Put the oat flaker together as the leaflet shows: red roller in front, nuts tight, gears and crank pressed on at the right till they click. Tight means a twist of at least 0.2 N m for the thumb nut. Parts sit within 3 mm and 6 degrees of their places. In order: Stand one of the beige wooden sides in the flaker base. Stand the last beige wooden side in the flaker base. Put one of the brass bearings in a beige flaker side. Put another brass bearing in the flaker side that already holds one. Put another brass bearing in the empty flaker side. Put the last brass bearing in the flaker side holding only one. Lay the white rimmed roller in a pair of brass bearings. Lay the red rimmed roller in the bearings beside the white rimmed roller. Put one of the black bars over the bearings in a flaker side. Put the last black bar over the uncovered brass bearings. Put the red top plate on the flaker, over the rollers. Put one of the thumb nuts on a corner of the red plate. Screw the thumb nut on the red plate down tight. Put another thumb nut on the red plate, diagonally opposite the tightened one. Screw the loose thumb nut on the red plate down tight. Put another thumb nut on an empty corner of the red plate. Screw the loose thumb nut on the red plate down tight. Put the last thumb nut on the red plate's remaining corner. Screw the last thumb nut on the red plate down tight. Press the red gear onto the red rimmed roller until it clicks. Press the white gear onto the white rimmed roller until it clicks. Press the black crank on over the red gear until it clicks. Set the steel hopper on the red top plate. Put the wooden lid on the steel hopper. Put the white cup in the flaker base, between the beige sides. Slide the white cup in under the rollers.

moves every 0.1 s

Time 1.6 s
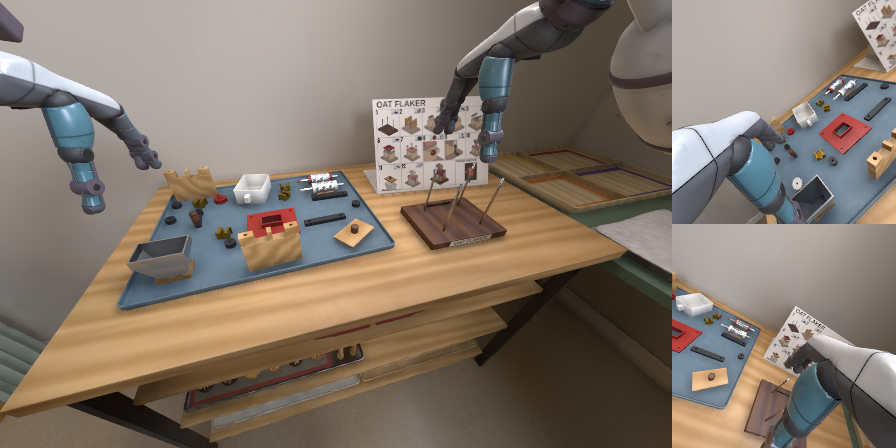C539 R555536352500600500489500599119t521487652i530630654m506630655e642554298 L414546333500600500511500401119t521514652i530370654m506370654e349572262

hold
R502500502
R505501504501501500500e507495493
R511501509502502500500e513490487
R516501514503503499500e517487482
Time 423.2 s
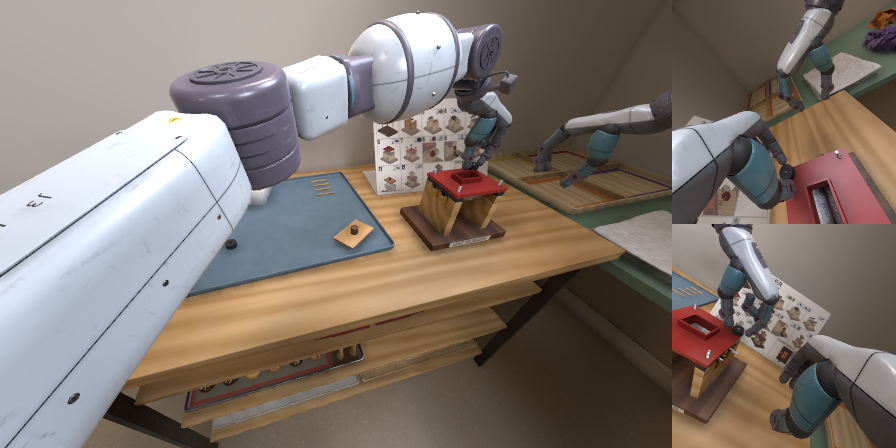C539 R632565378494599510478489597045t522525653i529590655m506591654e673541241 L590564392500600500409500458015t521466653i523417655m509445579e474523320

Lm500502509
Lm500501511
Lm500502505
Lm500500503
Lm499499503
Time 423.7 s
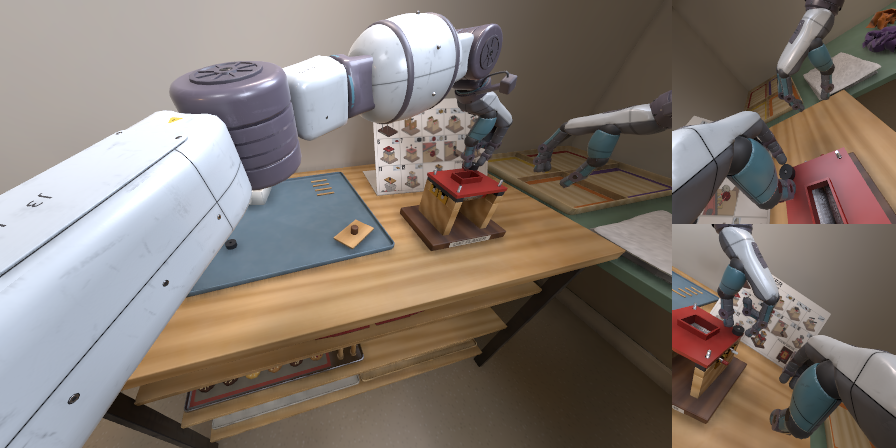C539 R632565378494599510478489597045t522525653i529590655m506591654e673541241 L590564393500600500409500458014t521466653i523417655m509447590e474523320

Lm499499502
Lm500499502
hold
hold
Lm500500501
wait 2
L500500500500494500500
L500500500500484500500
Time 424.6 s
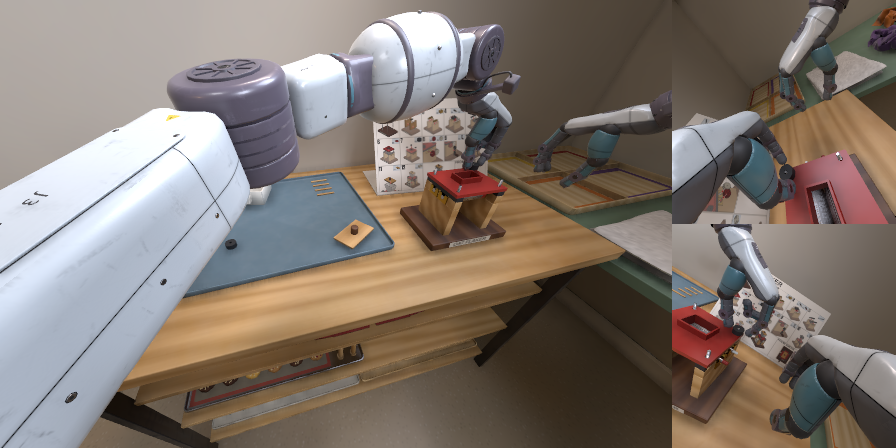C539 R632565378494599510478489597045t522525653i529590655m506591654e673541241 L591564392500600500412500452015t521466653i523417655m509446593e473523320

L500500500500476500500
L500499500500474500500
L500500499501474500500
L501500499501474500500
L501500500500474500500
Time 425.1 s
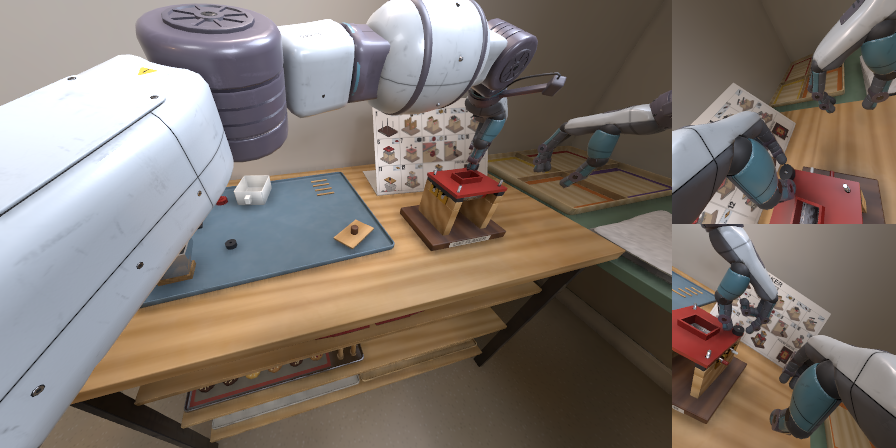C539 R632564378494599510478489597045t522525653i529590655m506591654e673541241 L590564392500600500444500417015t521466653i523417655m509446593e472513318

L500500500500474501500
L500500500501473501500
L501500500501479501500
hold
L500500500500497500500
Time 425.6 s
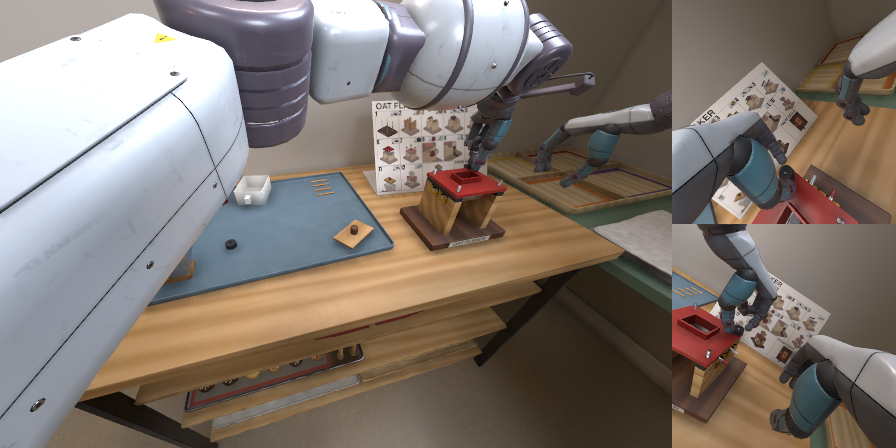C539 R632565378494599510478489597045t522525653i529590655m506591654e672541241 L590564393500600500474500404015t521466653i523417655m509446593e479508315

hold
hold
L500499500
hold
L500500500
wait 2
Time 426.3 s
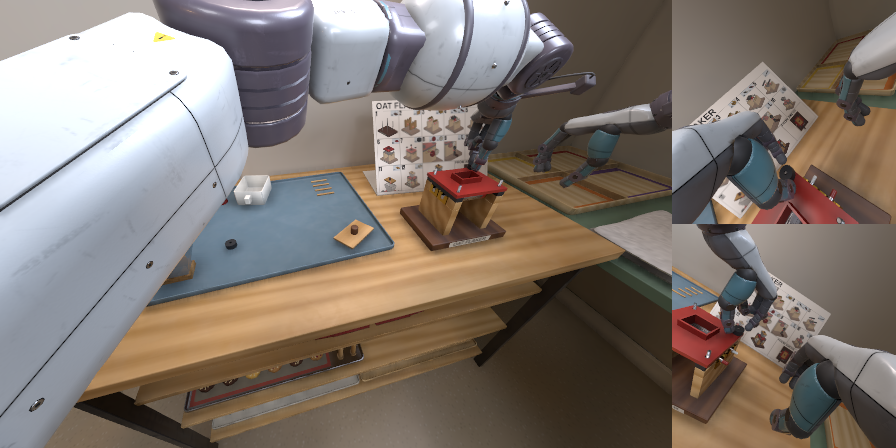C539 R632565378494599510478489597045t522525653i529590655m506591654e673541241 L590563393500600500474500403015t521466653i523417655m509446593e480508315

Lt500498500i500502500
Lt500496500i501504500
hold
Lt500502500i501504500
Lt500502500i500504500
hold
Lt500498500i500501500
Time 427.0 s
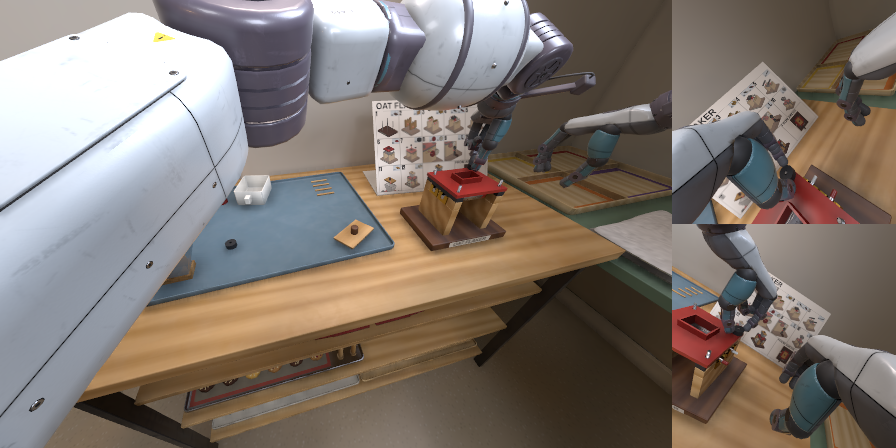C539 R632565378494599510478489597045t522525653i529590655m506591654e673541241 L590563393500600500474500403012t521466653i523422655m509446593e479508315

Lt501493499i501504499m500500497
Lt501490498i501508497m500501496
Lt501490498
Lt501490498i501509498m500500496
Lm500500496
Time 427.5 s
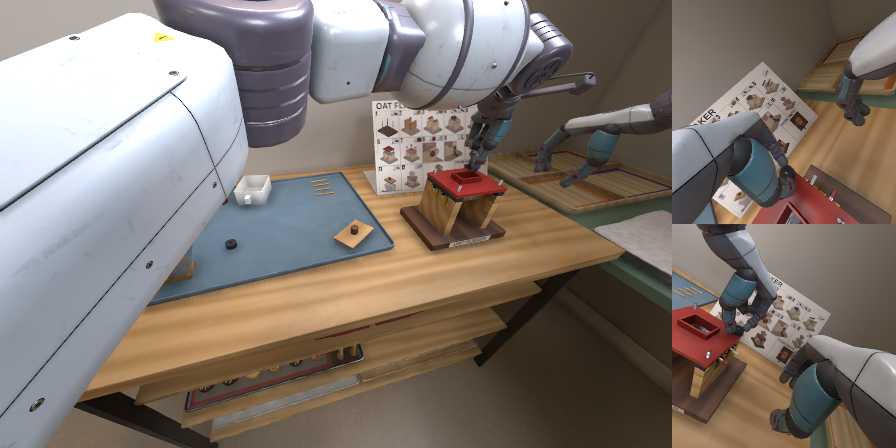C539 R632565378494599510478489597045t522525653i529590655m506591654e673541241 L590563393500600500474500403008t521463653i524423654m509446588e480508315

Lm500500496
Lm500500496
Lm500500496
hold
Li501509497m500500497
hold
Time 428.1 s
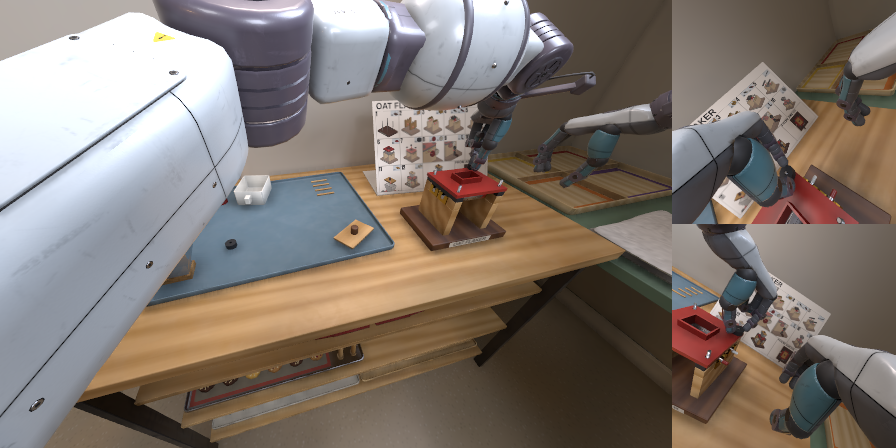C539 R632565378494599510478489597045t522525653i529590655m506591654e673541241 L590563393500600500474500403008t521463653i524423655m509446581e480508315

Lm500499498
hold
Lm500498498
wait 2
L500500500500504500500
L500500500500510500500
L500500500500514500500
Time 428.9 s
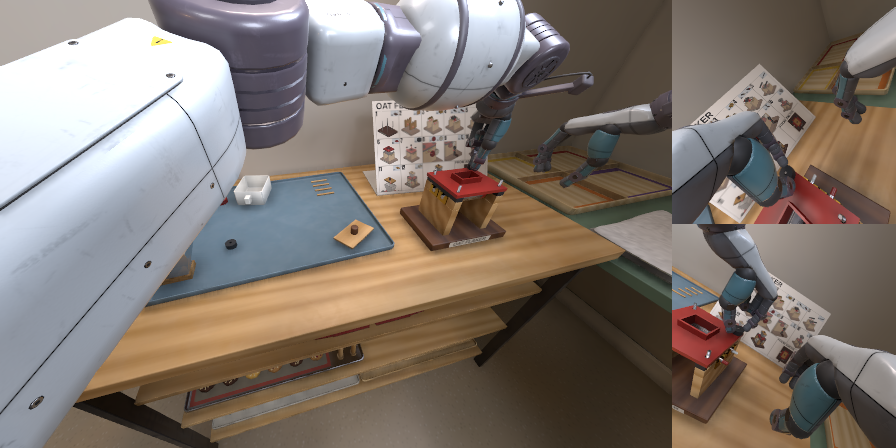C539 R632565378494599510478489597045t522525653i529590655m506591654e673541241 L591563393500600500468500405009t522463653i524423654m509444578e478509316

L500500500500516500500
L500500500500516500500
L500501500500516500500
L500501500500516500500t497491497
L500501500500516499500
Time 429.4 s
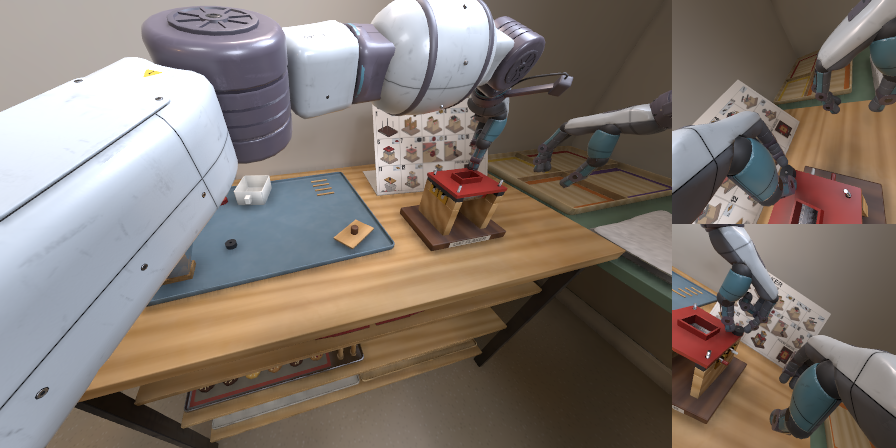C539 R632564378494599510478489597045t522525653i529590655m506591654e673541241 L590563393499600501442500418009t525463653i523422655m509444578e473514318

L500500500499516499500
L499500501499514500500
L500501500500510500500t495492498i502511497
L500501500500507500500t494495499i501509498
L500501501500506500500t494496499i501507498m500501502
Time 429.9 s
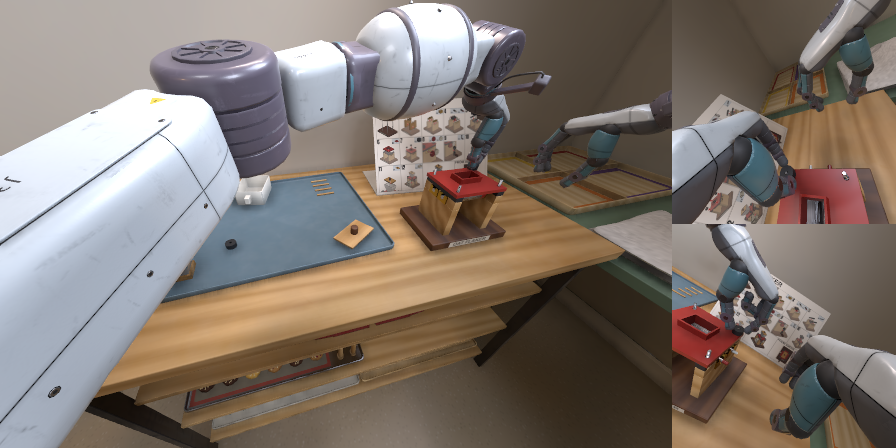C539 R632564378494599510478489597045t522525653i529590655m506591654e673541241 L591563393500600501426500433009t524462653i523422655m509444578e471519320

L499501502500505500500t495497499i501506498m500501504
L499501501500505500500
L499501501499505500500t497496499i501504499m500500504
L500501501499505500500t500497499
L500501500500505500500
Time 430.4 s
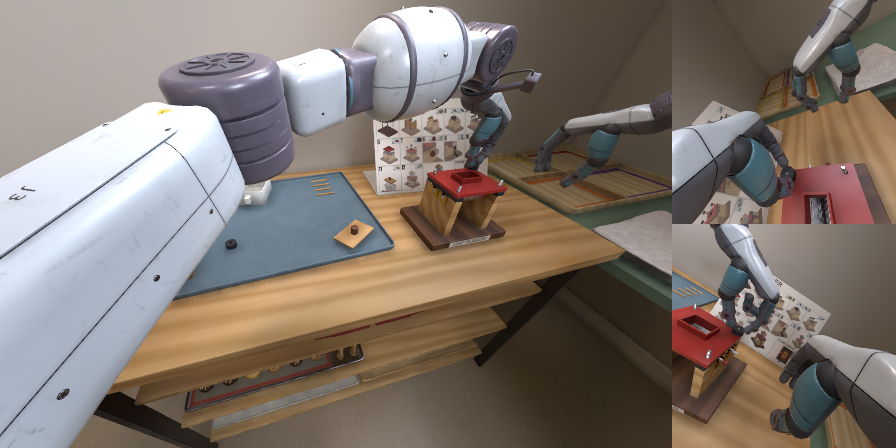C539 R632565378494599510478489597045t522525653i529590655m506591654e673541241 L591563393500600500420500440007t520462652i524424654m509445584e472522320

L500501500500507500500
L500500500500511500500t501497500
L500501500500515500500m500500501
L500501500500516500500
L500501500499516501500
